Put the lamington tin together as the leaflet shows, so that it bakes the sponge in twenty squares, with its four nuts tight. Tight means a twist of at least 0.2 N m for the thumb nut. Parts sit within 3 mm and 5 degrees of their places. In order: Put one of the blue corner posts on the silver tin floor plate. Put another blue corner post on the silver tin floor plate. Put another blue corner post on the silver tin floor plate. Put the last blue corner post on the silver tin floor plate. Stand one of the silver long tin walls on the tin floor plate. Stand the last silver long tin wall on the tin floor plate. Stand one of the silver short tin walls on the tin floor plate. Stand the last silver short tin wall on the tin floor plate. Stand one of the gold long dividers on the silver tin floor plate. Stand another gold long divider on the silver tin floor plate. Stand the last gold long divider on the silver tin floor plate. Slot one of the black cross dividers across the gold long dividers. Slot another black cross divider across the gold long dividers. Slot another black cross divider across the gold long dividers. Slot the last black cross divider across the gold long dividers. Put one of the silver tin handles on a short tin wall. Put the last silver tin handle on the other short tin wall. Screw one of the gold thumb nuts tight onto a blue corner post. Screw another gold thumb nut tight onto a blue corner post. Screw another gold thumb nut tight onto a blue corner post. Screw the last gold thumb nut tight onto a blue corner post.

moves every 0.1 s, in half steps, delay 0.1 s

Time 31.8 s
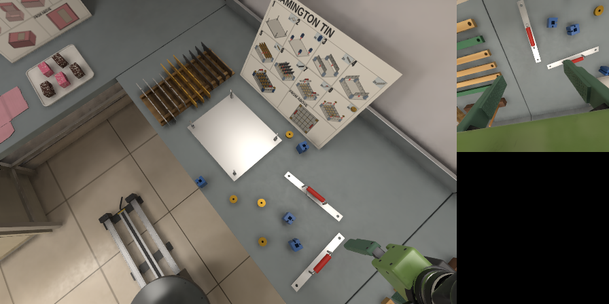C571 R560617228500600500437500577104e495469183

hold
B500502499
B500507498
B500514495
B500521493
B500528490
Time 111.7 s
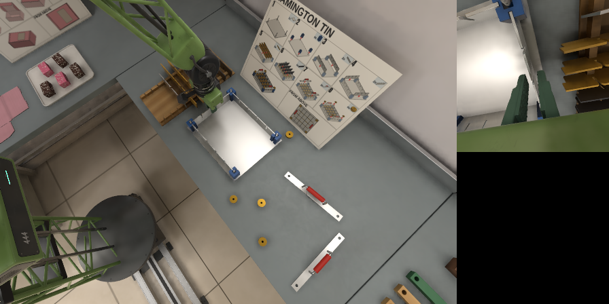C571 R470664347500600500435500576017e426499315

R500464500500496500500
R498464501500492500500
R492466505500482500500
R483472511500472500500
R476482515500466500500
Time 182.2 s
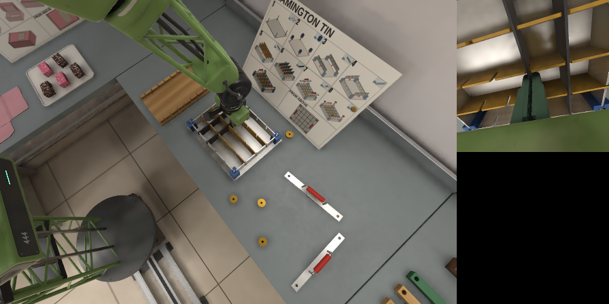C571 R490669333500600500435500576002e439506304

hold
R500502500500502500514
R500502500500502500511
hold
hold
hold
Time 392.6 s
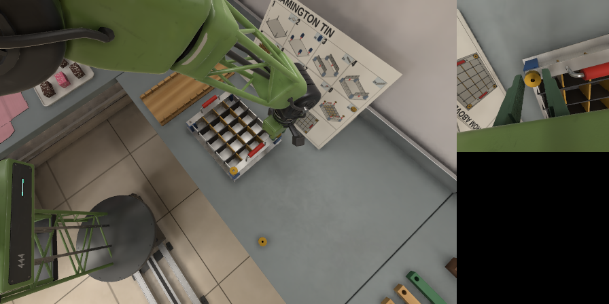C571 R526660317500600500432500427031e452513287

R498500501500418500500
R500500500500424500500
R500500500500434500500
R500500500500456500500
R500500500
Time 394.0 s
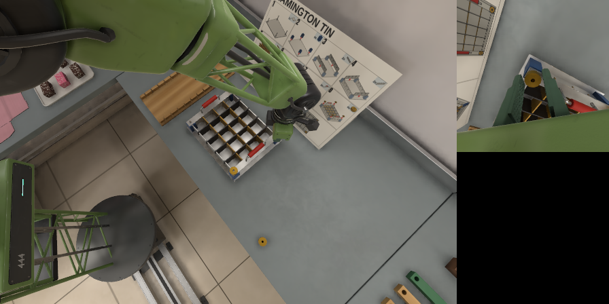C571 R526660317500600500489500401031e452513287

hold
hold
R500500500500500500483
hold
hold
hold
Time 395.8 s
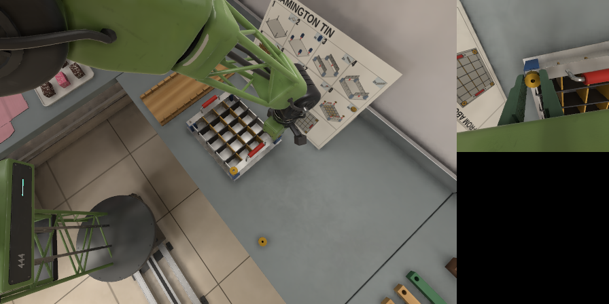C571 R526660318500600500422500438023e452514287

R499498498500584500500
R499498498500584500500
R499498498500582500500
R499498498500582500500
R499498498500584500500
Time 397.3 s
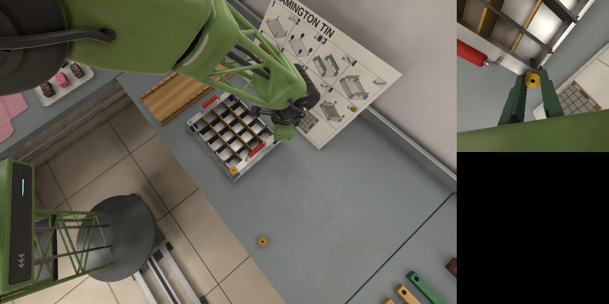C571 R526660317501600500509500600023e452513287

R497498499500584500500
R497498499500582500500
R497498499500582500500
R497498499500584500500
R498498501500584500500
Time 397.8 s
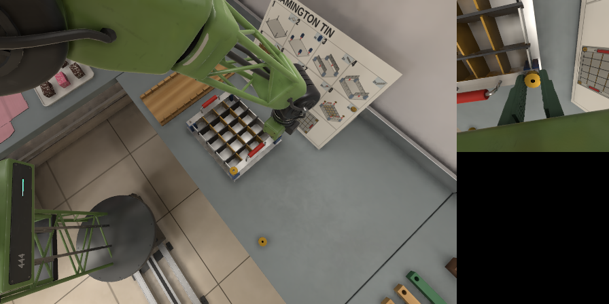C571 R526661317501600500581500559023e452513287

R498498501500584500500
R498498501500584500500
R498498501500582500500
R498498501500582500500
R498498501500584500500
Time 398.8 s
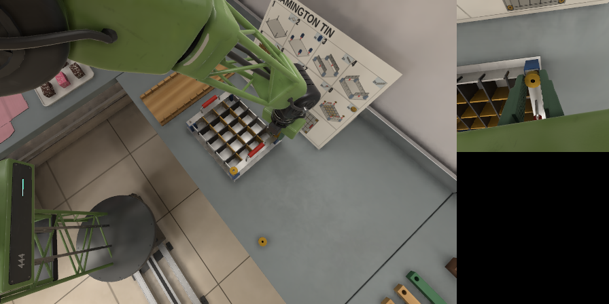C571 R526661317500600499566500425023e452514287

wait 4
R500496500
hold
hold
R500496500500500500515
R500496500500500500508
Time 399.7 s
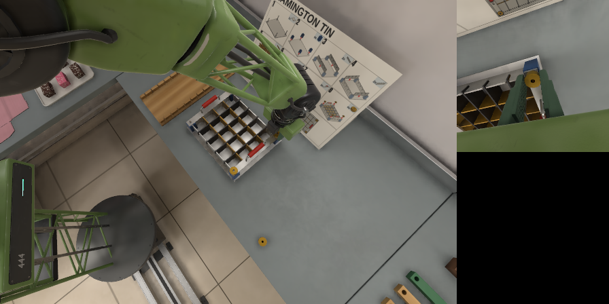C571 R526661317500600499562500421024e452514287

hold
hold
R500502500500490500500
R500500500500476500500
R500500500500456500500
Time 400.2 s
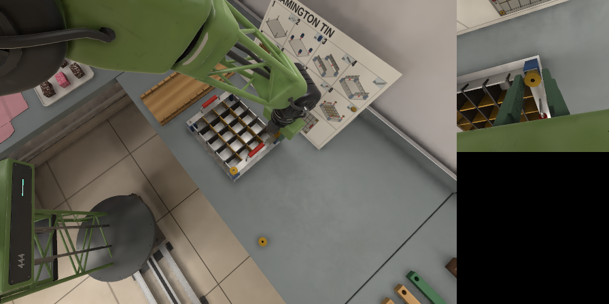C571 R526660317500600499566500425031e452513287

R500502500500436500500
R500502500500424500500
R500500500500420500500
R500498500500418500500
R500500500500418500500
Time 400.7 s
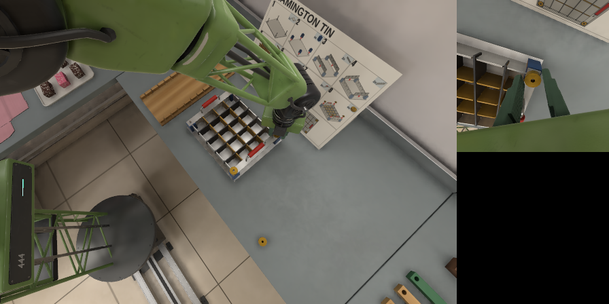C571 R526660317500600499599500486031e452513287

R500500500500418500500
R500500500500418500500
R500500500500418500500
R500500500500418500500
R500500500500420500500
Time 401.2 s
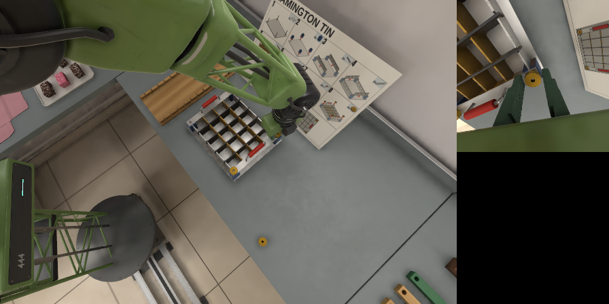C571 R526660317501600500585500552031e452513287

R498500501500420500500
R498500501498418501500
R500500500498418501500
R502500499500418500500
R502502499500418500500
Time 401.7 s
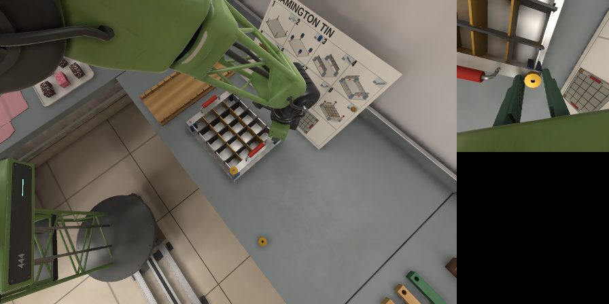C571 R526660317501600500519500598031e452513287

R500500500500418500500
R498500501500420500500
R500500500500420500500
R500500500500418500500
R500500500500418500500
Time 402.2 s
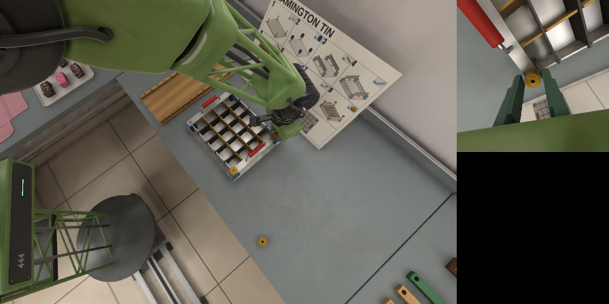C571 R526660318501600500453500588031e452513287

R500498500500418500500
R500500500500418500500
R500500500500418500500
R500500500500420500500
R500500500500420500500
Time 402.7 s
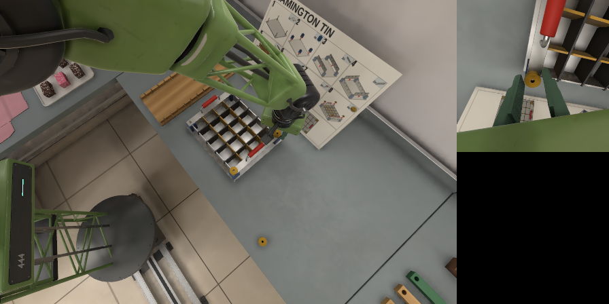C571 R526660318500600501403500524031e452513287

R500500500500418500500
R500500500500418500500
R500500500500418500500
R500500500500418500500
R500500500500418500500
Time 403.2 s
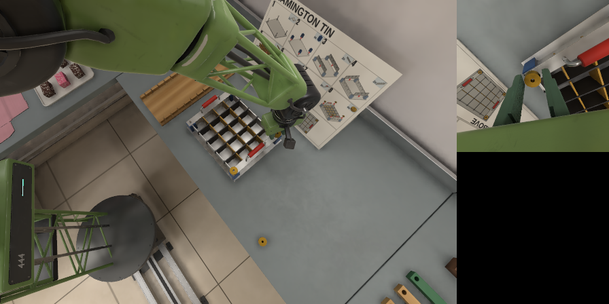C571 R526660318500600501413500451031e452513287

R500500500499420498500
R500500500499420498500
R500500500500418500500
R500500500500424500500
R500500500500434500500
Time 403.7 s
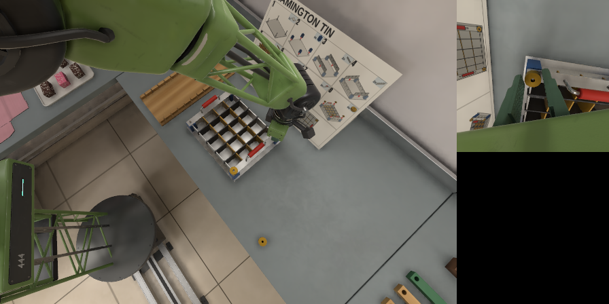C571 R526660317500600500463500407031e452513287

R500500500500456500500
R500502500500482500500
hold
R500498500500500500500
hold
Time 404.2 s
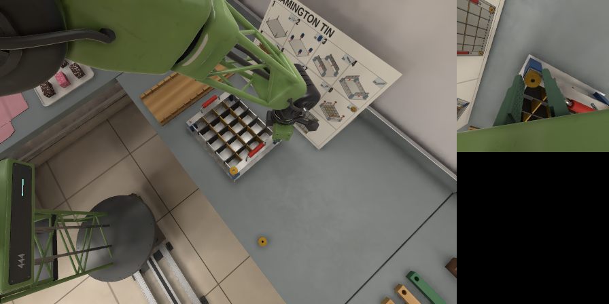C571 R526660317500600500489500401031e452513287

R500500500
hold
hold
hold
R500502500
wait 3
R500500500500500500483
hold
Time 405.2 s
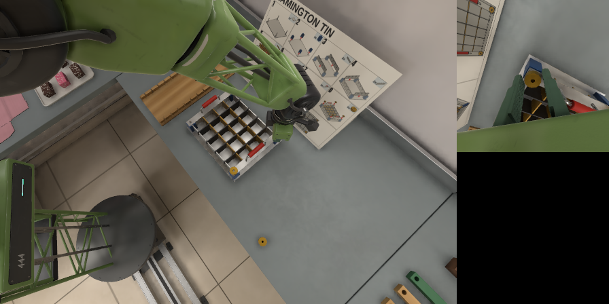C571 R526660317500600500489500401031e452514287

hold
hold
hold
hold
hold
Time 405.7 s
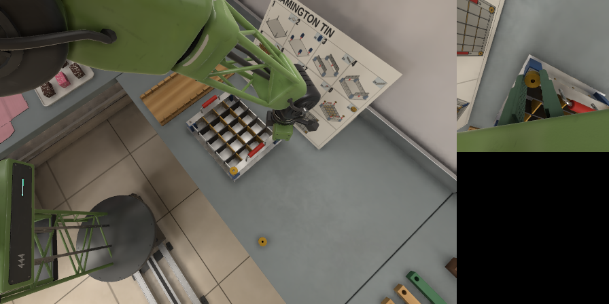C571 R526661317500600500489500401023e452514287

hold
R500500500500526500500
R500500500500552500500
R500500500500568500500
R500500500500576500500
R500500500500580500500
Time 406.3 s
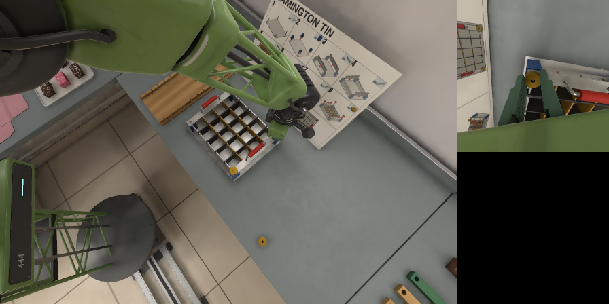C571 R526661317500600500445500416023e452514287

R500500500500580500500
R500500500500580500500
R500500500500582500500
R500500500500582500500
R500500500500580500500
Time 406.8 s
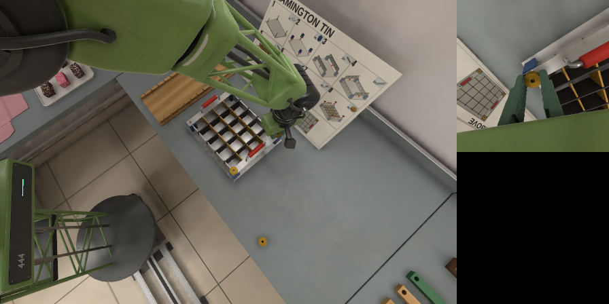C571 R526661318500600500405500469023e452514287

R500500500500580500500
R500500500500580500500
R500500500500582500500
R500500500500582500500
R500500500500580500500
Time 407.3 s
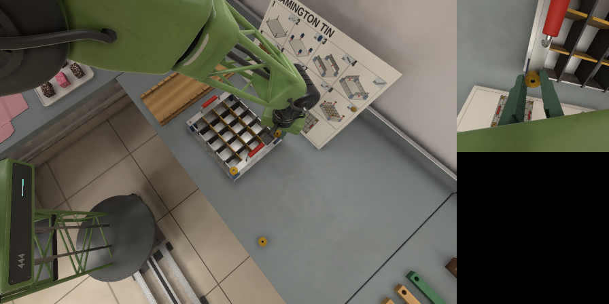C571 R526661318500600500413500549023e452514287

R500500500500580500500
R500500500500576500500
R500500500500568500500
R500498500500546500500
R498498501500520500500
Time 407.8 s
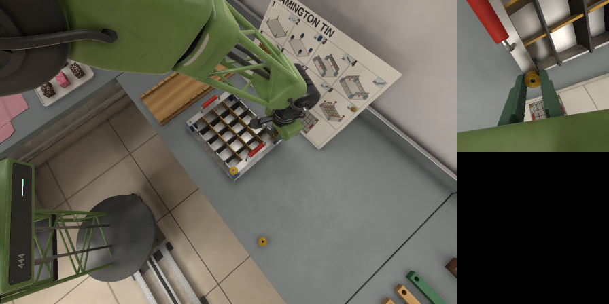C571 R526661318500600500458500591023e452514287

hold
hold
R500498500500532500500
R500498500500558500500
R498498501500542500500
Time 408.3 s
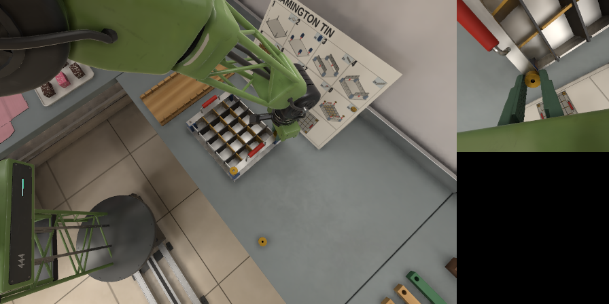C571 R526661318500600500475500597023e452514287

R498498501500516500500
hold
hold
R498500501500530500500
R498500501500556500500
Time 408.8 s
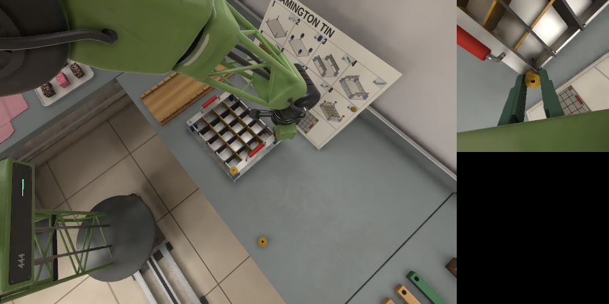C571 R526661317500600500490500599023e452514287

R498500501500542500500
R498500501500516500500
hold
hold
R498500501500526500500
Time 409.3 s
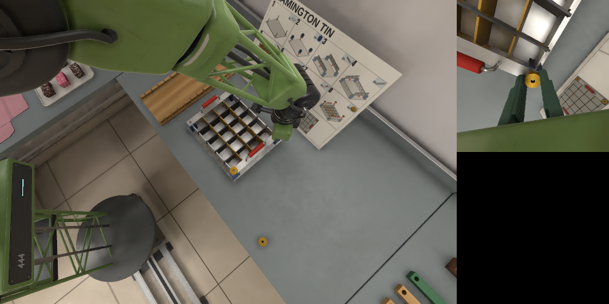C571 R526661317500600500515500599023e452514287

R498498501500546500500
R498498501500536500500
hold
hold
hold
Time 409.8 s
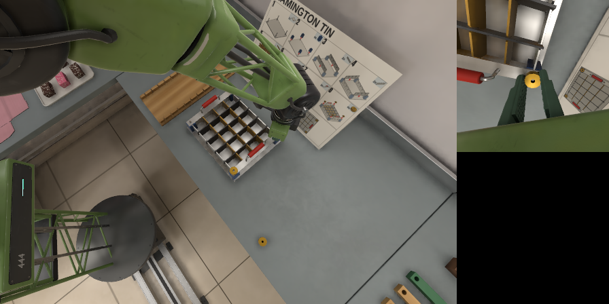C571 R526661317500600500536500593023e452514287

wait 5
R498498501500502500514
R500498500500502500511
R500500500
hold
hold
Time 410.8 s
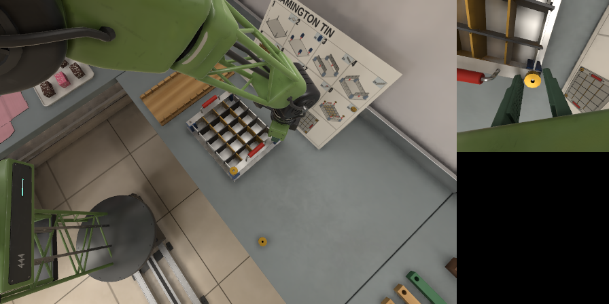C571 R526660318500600500537500593034e452514287

hold
R500492500
R499484498
R499470498
R502460499
R501450494
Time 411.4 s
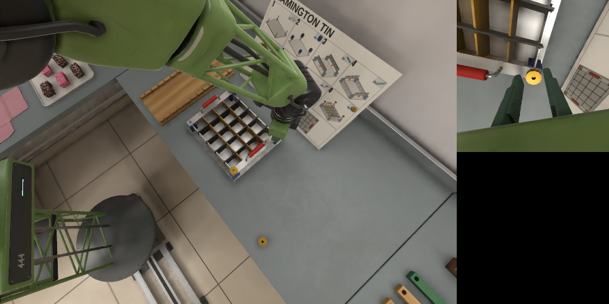C571 R526656317500600500537500593034e450510286

R498446485500498500500
R493464467500488500500
R492488446500478500500
R489504434500468500500
R486506433500464500500
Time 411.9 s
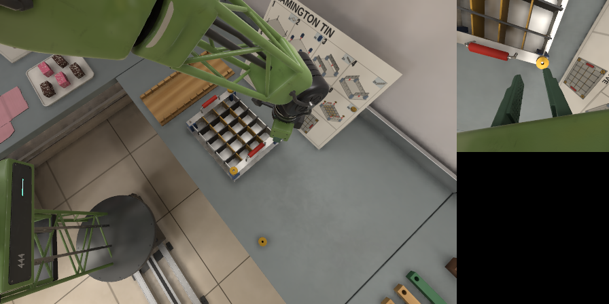C571 R525647311501600500529500596034e447503281

R487506435500462500500
R489506434500462500500
R487508435498462501500
R487508435498462501500
R488508436500460500500
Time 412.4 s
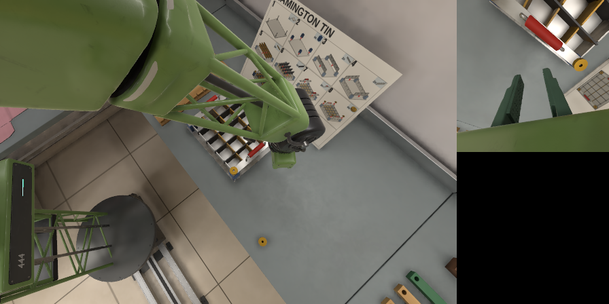C571 R521649293501600500495500600034e448499270

R489508434500462500500
R489506434500462500500
R489508434500462500500
R487506435498462501500
R487506435498462501500
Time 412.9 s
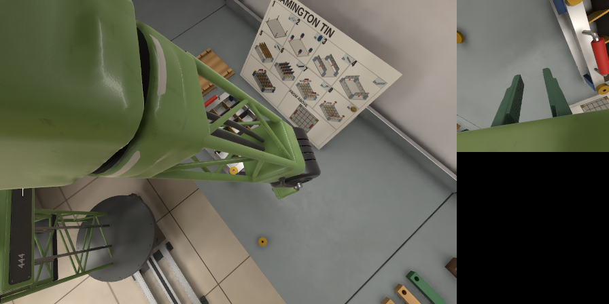C571 R518651275501600501459500591034e449497260

R488506436500462500500
R487506435500462500500
R487506435500462500500
R487508435500462500500
R487508435498462501500
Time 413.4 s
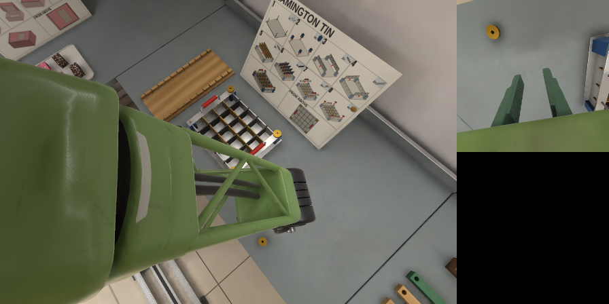C571 R515653256501600501427500569034e449495246

R490508435498462501500
R490508435500462500500
R488510436500462500500
R491522444500462500500
R494538457500464500500
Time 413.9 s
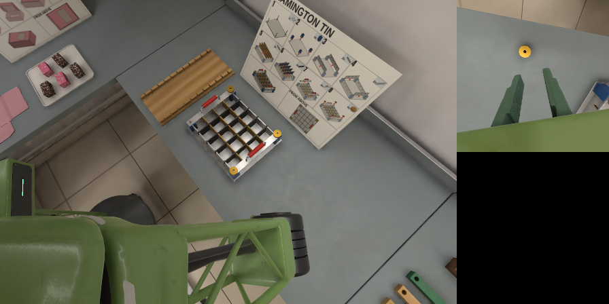C571 R512656239500600501408500539034e451495235

R496554474500476500500
R497560492
R501556502
R501546502
R500532500
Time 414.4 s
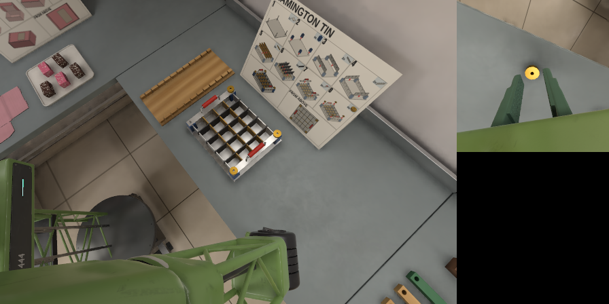C571 R511670235500600501403500525034e458505233

R500522500
R500510500
hold
hold
R500500500500500500480
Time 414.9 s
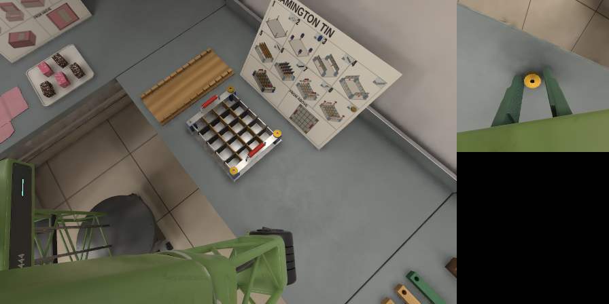C571 R511674235500600501403500525034e459507233

hold
hold
hold
hold
hold
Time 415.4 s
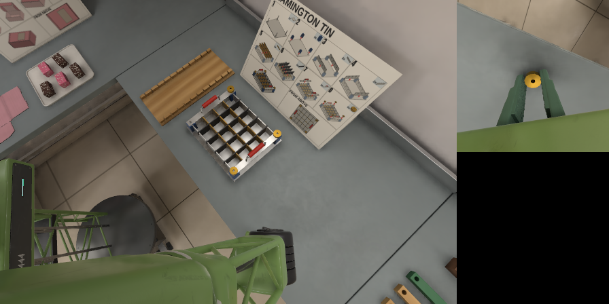C571 R511674235500600501403500525025e459507233

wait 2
R500492500
R500482500
R498468501
R499456503
R500442500498492501500
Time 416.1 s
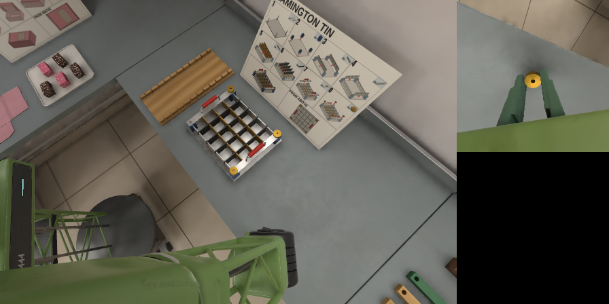C571 R511669235500600501403500525025e457504233

R500434500498484501500
R494432506500474500500
R491440515500466500500
R480462536500462500500
R472482553500460500500
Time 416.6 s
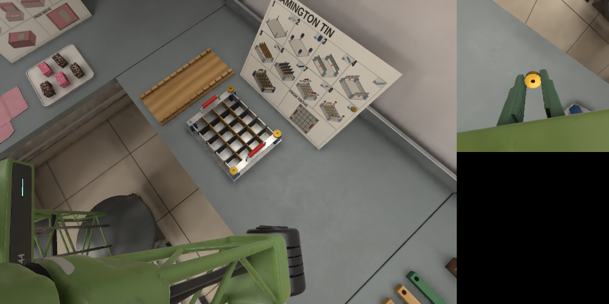C571 R509653237500600500400500504025e449492234

R465496560500460500500
R460498561501462502500
R460500561501462502500
R461500562500462500500
R463502561500462500500
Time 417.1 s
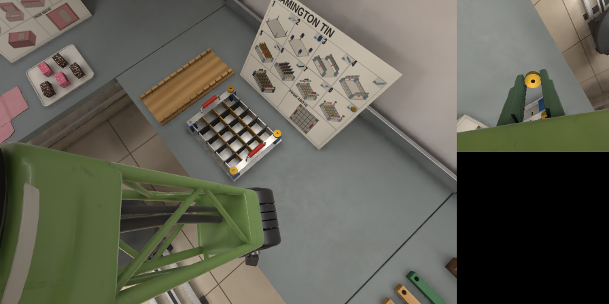C571 R499651255500600500406500465025e443487247

R463502561500462500500
R463502561501462502500
R463502561501462502500
R464500563500460500500
R461500562500460500500
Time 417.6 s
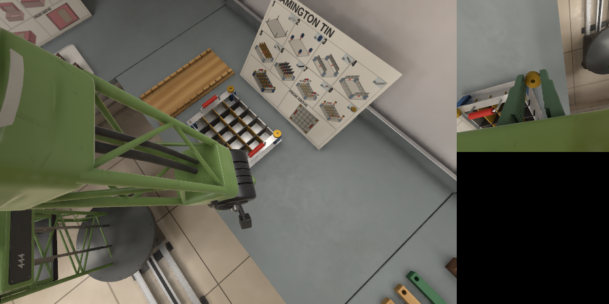C571 R489652271500600500425500434025e439485259

R461500562500462500500
R463500561500462500500
R462500559501462502500
R462500559501462502500
R463500561502462499500
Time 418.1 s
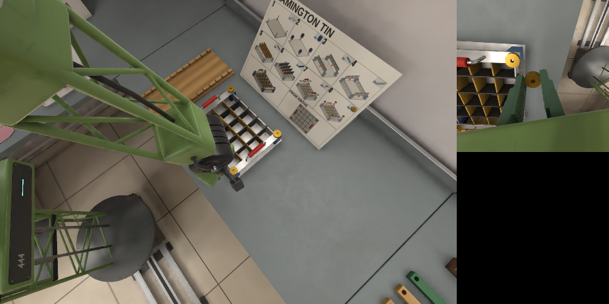C571 R479652286499600500450500413025e435484269

R464500563502462499500
R463498561500462500500
R463500561500460500500
R461500562500460500500
R461498562501462502500
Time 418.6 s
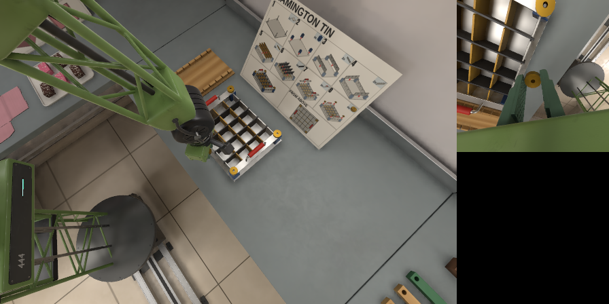C571 R469652302500600500485500401025e429483282

R464500563501462502500
R463500561500462500500
R463502561500462500500
R463502561500464500500
R463502561500470500500
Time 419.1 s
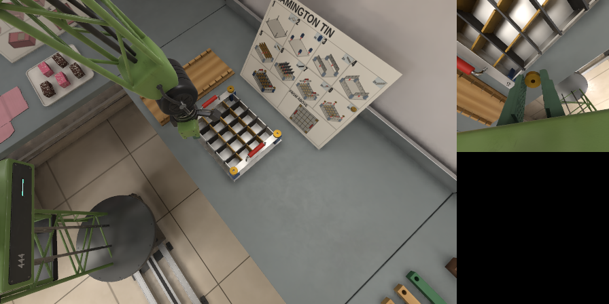C571 R458652321500600500523500403025e421483297

R462502559500478500500
R469508548501488502500
R481518533
R492522517
R497520507
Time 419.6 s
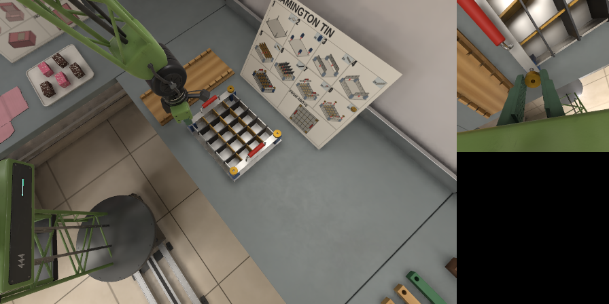C571 R452655331499600500533500406025e417484305

R500510500
hold
hold
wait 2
R502502499
R504504500
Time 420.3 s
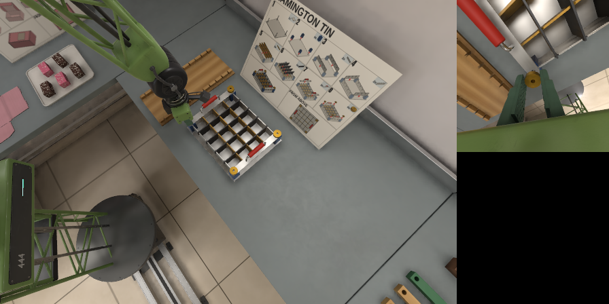C571 R452657332499600500533500406025e418486306

R504504500
R502504499
R500504500
R500504500
R500504500
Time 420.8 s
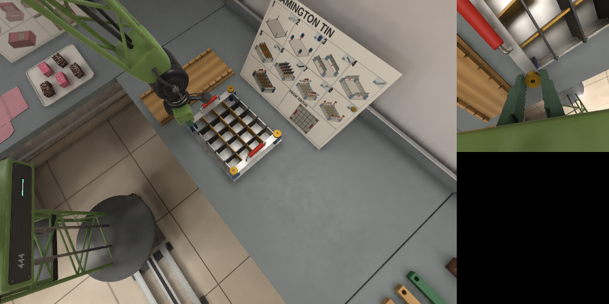C571 R452658331499600500533500406025e419487306

R500504500
R500506500
R500506500
R500504500
R500502500
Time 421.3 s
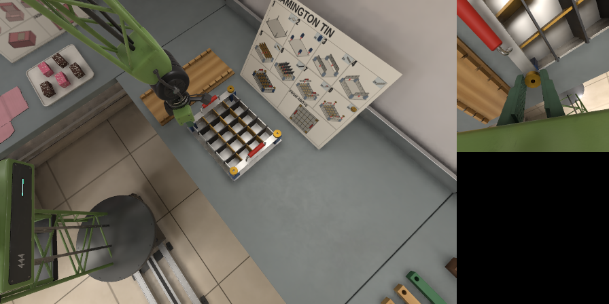C571 R452659331499600500533500406025e420488307

hold
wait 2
R500504500499524498500
R500504500499552498500
R500504500500570500500
R502504499500580500500
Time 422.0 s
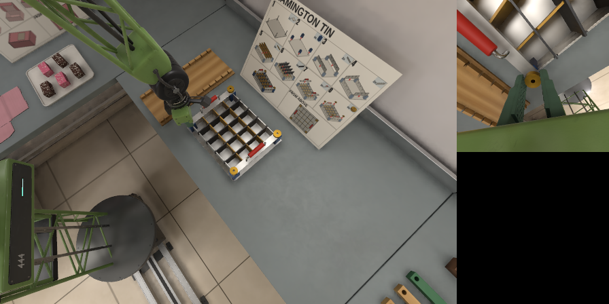C571 R452659331500600500509500400024e420488307

R502502499500584500500
R500502500500584500500
R500502500500582500500
R500502500500582500500
R500502500500582500500
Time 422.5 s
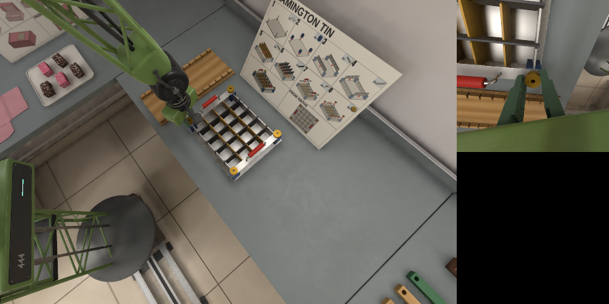C571 R452659331500600500445500417024e420488307

R500502500500582500500
R500502500500582500500
R500502500500582500500
R500502500500582500500
R500502500500582500500
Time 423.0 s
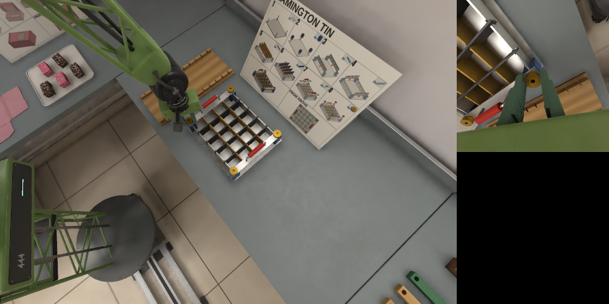C571 R452660331500600500403500477024e420488307

R500502500500582500500
R500502500500582500500
R500502500500582500500
R500502500500582500500
R500502500500582500500
